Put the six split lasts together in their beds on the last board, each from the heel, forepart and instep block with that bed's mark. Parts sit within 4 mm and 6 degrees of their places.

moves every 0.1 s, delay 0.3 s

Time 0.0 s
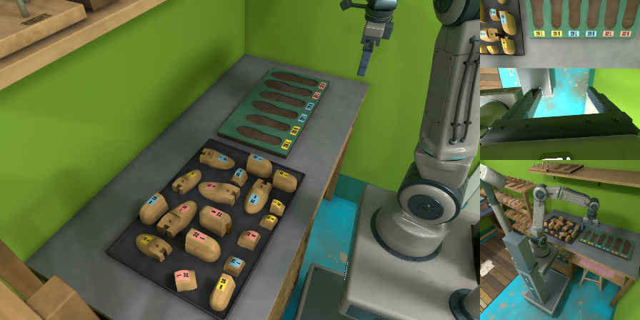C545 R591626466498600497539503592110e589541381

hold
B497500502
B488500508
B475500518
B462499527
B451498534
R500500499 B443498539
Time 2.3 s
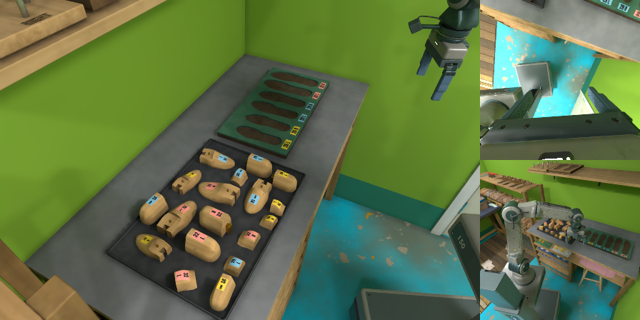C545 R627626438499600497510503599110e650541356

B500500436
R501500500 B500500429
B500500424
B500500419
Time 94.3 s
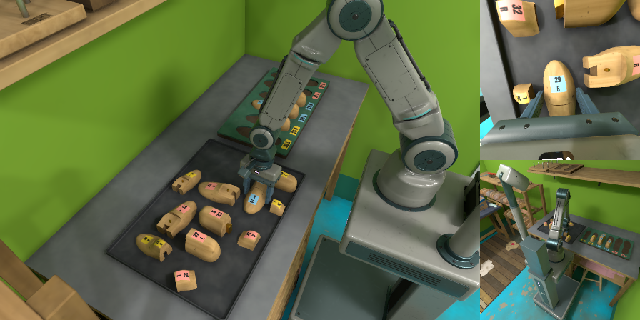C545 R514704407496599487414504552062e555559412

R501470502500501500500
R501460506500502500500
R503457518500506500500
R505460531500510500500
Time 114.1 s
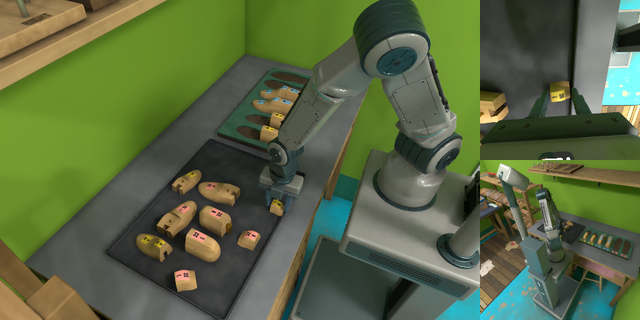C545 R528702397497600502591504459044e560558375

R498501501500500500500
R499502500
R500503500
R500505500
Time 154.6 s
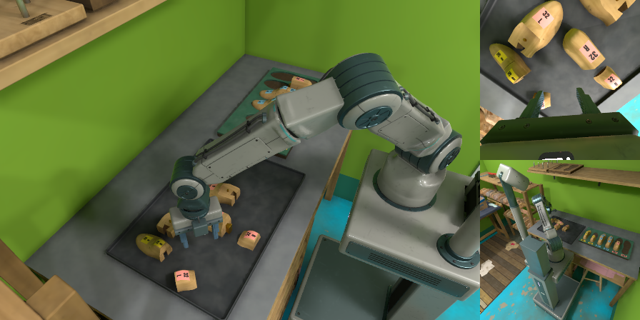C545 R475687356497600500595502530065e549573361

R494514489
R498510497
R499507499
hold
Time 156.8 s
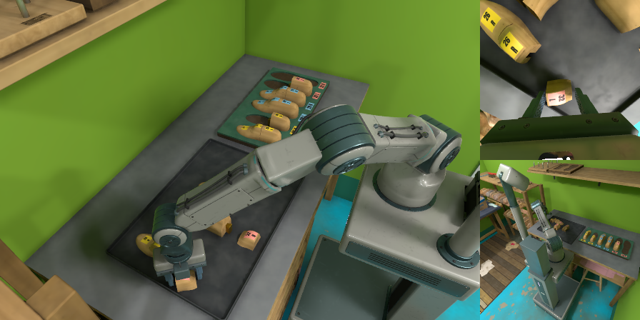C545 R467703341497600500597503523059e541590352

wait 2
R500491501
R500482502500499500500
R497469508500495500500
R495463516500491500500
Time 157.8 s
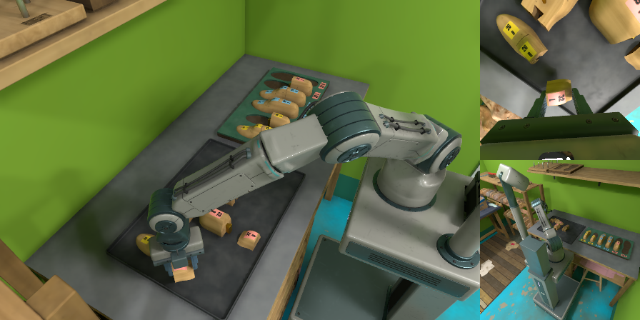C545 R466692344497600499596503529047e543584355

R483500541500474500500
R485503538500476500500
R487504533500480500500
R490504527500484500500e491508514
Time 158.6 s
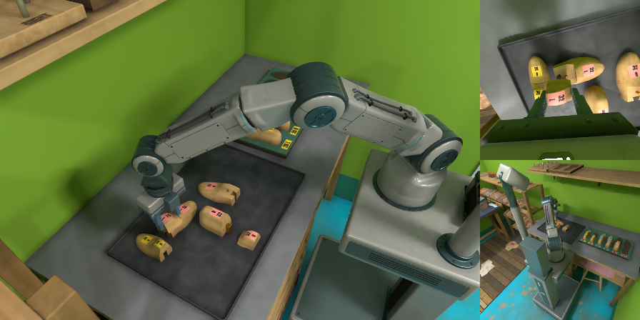C545 R455686374498600497559503580047e534585376

R499504503500498501500
R500504501
R500503501
R500502501
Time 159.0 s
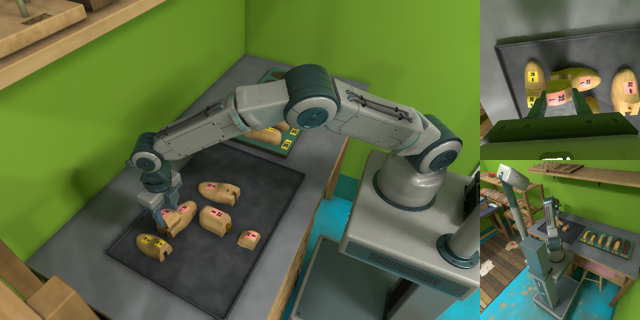C545 R453689378498600497551503586047e532587378

hold
hold
hold
R500501500501500499500
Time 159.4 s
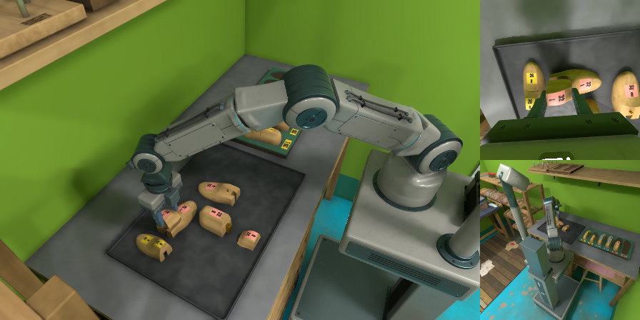C545 R453690379497600497550504586047e532587378

R499503501501499498500
R499505502
R500506502
R500505501
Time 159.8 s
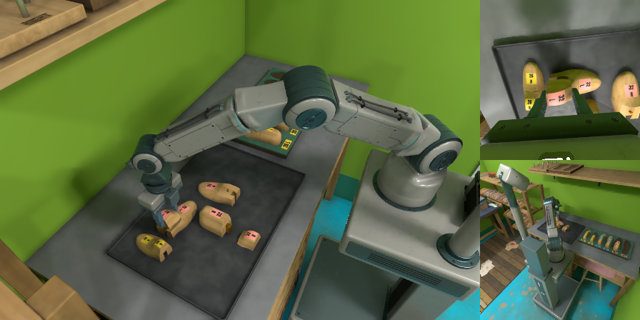C545 R453691379498600498550503586047e532588378

R500505500
R500505501
R500504501
R500503500
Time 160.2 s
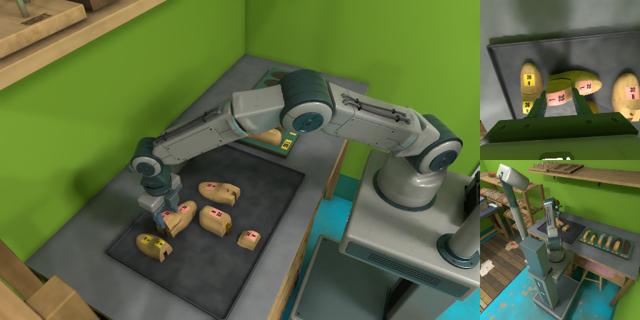C545 R453693379499600498550502587047e531590378

hold
R500500500
R500500500500500500497
hold
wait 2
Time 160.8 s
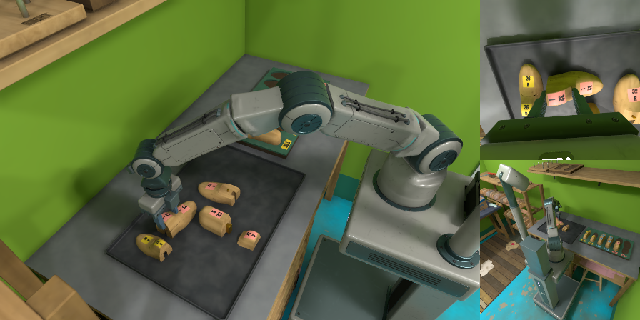C545 R453694380499600498550502587047e530591379

hold
R500500500500500500511
hold
hold
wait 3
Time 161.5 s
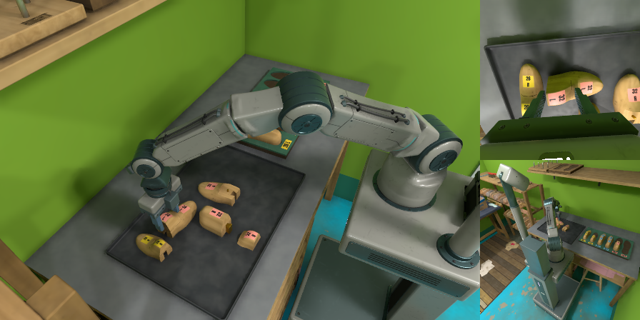C545 R453694380499600498550502587058e530591378

R501491500
R501484501
R500481501
R500485501
R502490503
R505495507
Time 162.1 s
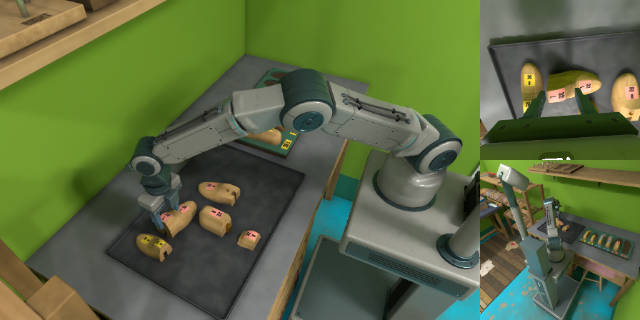C545 R453691380499600498550502587058e531589379

R507500511
R508503513
R507503511
R505503508
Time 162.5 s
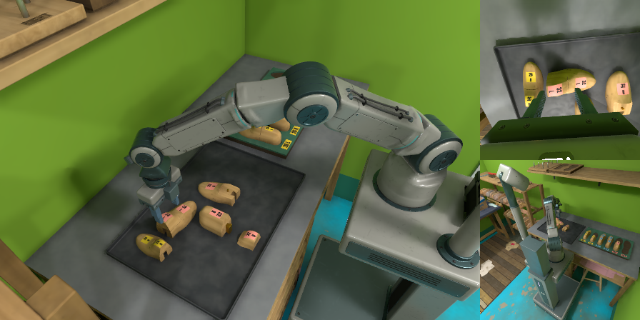C545 R454686381499600498550502587058e533586379

R503506504
R500508502
R499507500
R500507500
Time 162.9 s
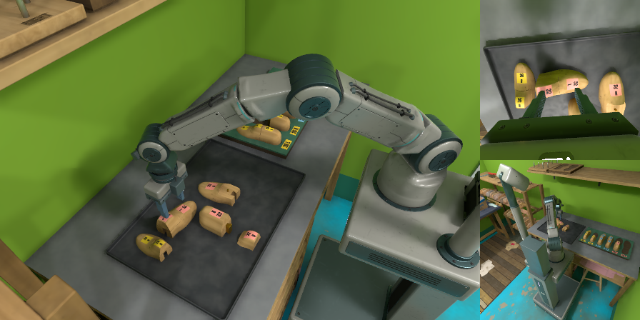C545 R457688386499600498550502587058e534584381

hold
hold
R500499500501501499500
R500493500501504499500
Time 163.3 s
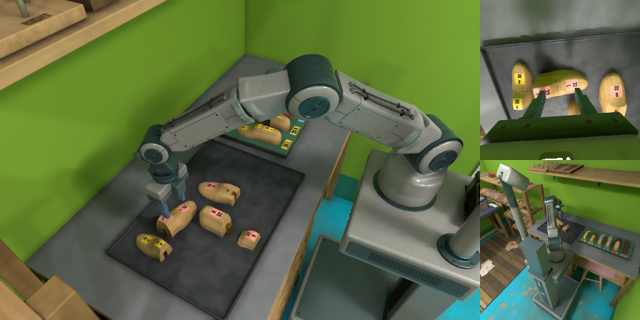C545 R457689386499600498550503587057e533584382

R499489500501512499500
R499490500501521500500
R500495499500527500500
R500498499500531500500
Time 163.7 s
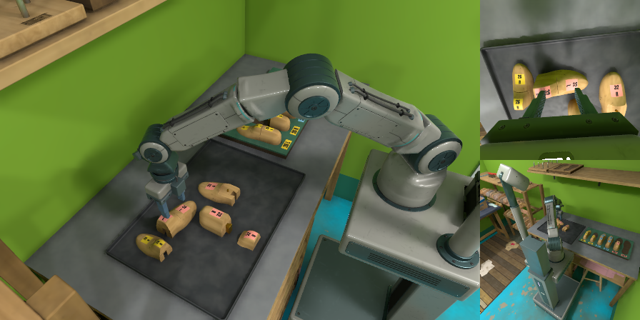C545 R456688386499600498552503586058e534584382

R501498500500532500500
R500499500500532500500
R500499501500533501500
R500498500500533501500
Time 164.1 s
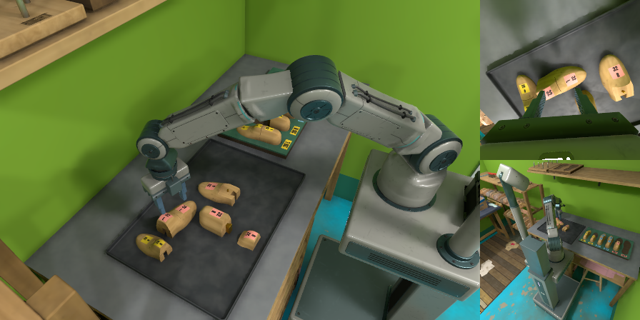C545 R456685385498600498579502562058e534583379

R501498500500532500500
R500498500501532500500
R499499500501532500500
R500499499500531501500
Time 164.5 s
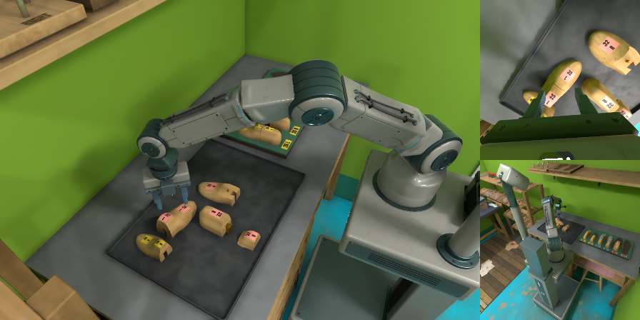C545 R455685385497600499598503519058e535584376

R500500500500527501500e501504490
R500501501500521500500
R500504501500514500500
R501506501500508500500
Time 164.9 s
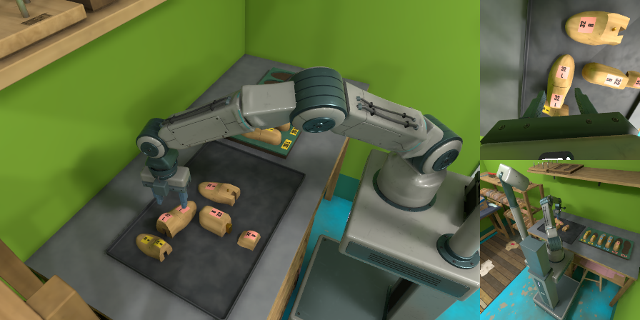C545 R455684385497600501596503473058e535585372

R501506500500504500500
R500505499
hold
hold
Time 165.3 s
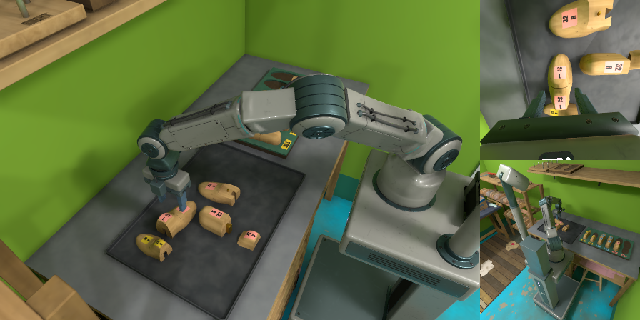C545 R455686386498600502587503452058e535586370

hold
R500506500500500500524
R500513500500501500500
R501523501
R501529501
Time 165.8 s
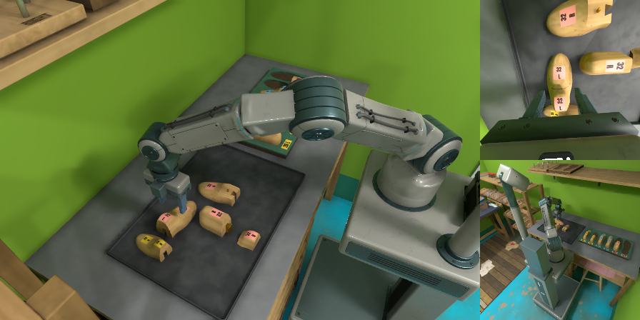C545 R455687386498600502587503450058e535587370

R500528501
R500523500
R500515500
R500510500
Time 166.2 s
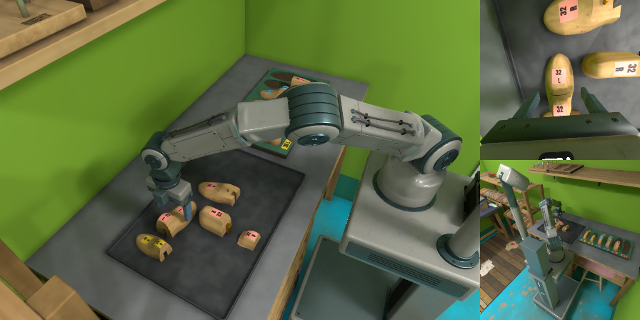C545 R455696386498600502586503450082e533591369

R500505501
R500503501
hold
hold
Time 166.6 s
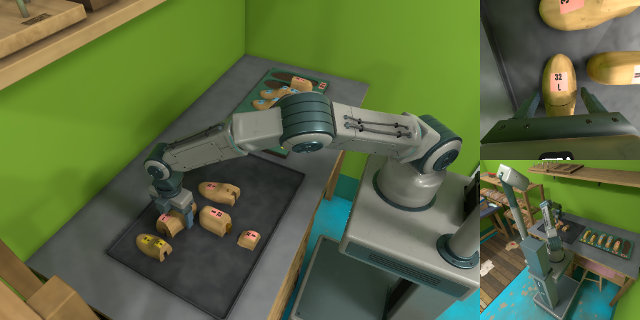C545 R455703386498600502586503450082e531595370

hold
R500500500501500500484
hold
R500500500500500500500
hold
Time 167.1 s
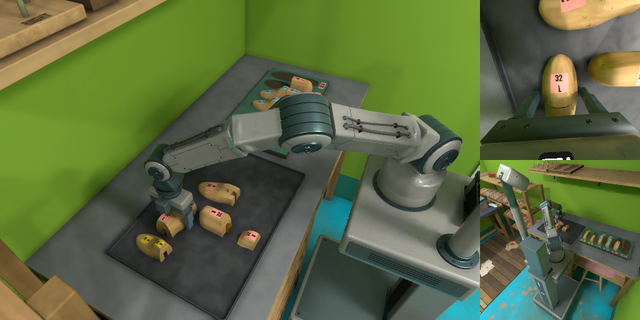C545 R455704386498600502586503450082e531595370

hold
R501500500500500500496
hold
hold
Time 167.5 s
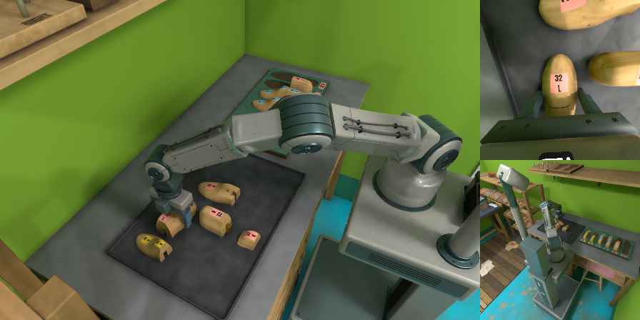C545 R455704386498600503586503450069e531596369

hold
R500492501
R501483504500499500500
R506473515499496500500
R513470527499492500500
R520475541500489500500
R525483550500487500500
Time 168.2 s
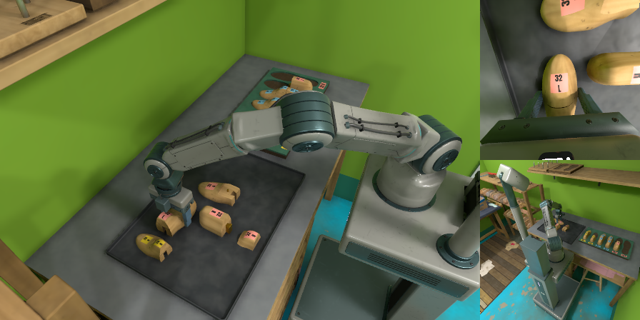C545 R455701387498600503587503450069e531594370

R527491555500485500500
R528494557500485500500e507481528
R529495555500485499500
R530493555500485499500
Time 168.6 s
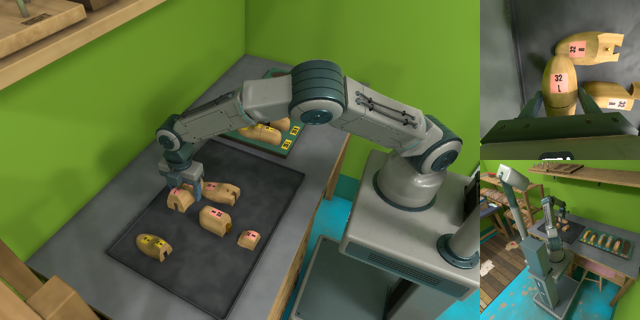C545 R463691402497600502593503463069e536582378

R529493556500485500500
R528493557500485500500
R528493556500485500500
R528492555500485500500
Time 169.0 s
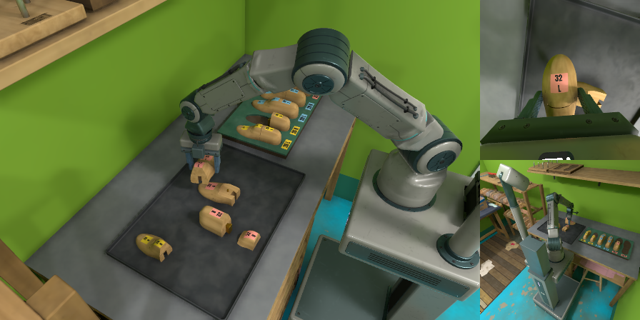C545 R475689425497600501599503485069e539574390

R529492555500485500500
R529492555501485500500
R529493556501486500500
R528494556500486500500
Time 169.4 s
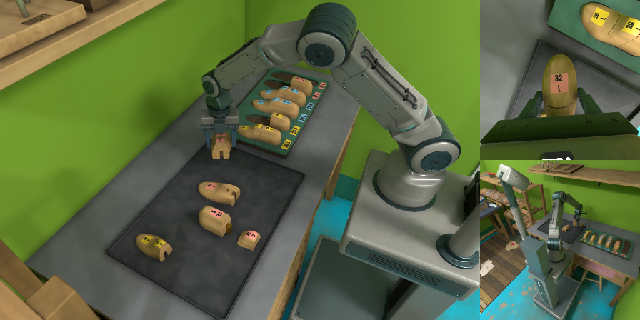C545 R487686448497600500600503507069e544569405

R528493556500485499500
R528492557500485500500
R529492556500485500500e511504532
R529493556500485500500
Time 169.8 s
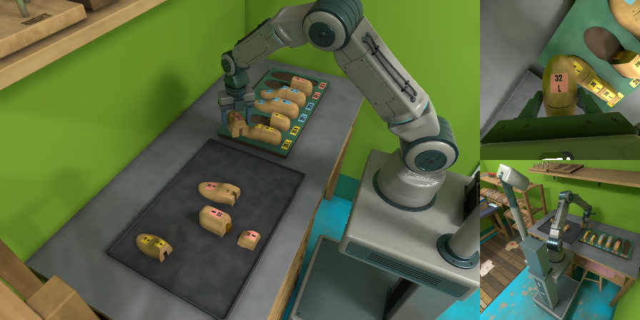C545 R499683471497600500596503528069e549567420

R528494555500485500500
R527493555501485500500
R528493555501485500500
R528494554500485500500
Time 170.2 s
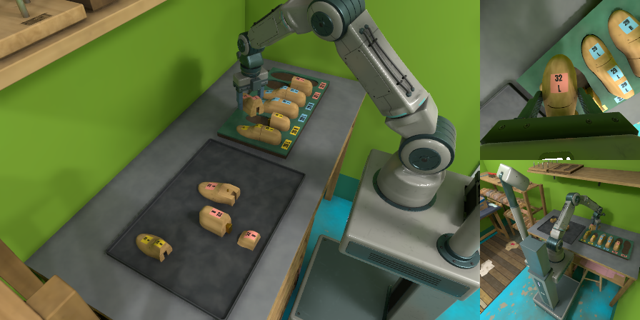C545 R512680495497600499587503548069e553569434

R528494555500486500500
R528494557500486500500
R528495556500485500500
R528498555501485500500
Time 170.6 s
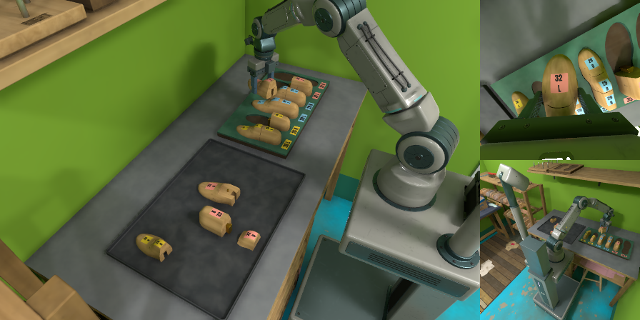C545 R523678518497600498575503567069e560574449

R527505551501486500500
R523513545501488500500
R515523531500492500500
R508528516500496501500
